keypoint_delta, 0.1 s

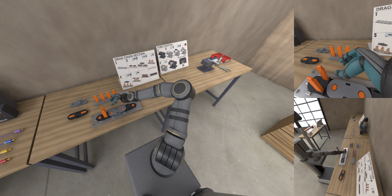R -267 575 463, -73 62 -29, -36 1 93, 26, tips 12 20 105, 18 58 106, 4 58 105. Base. Head -26 49. Camera 685, 0 75 66, 100 0 0

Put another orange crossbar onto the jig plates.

R510496563501494489494494496t500500500i500500500m500500500 B500500500 E501500
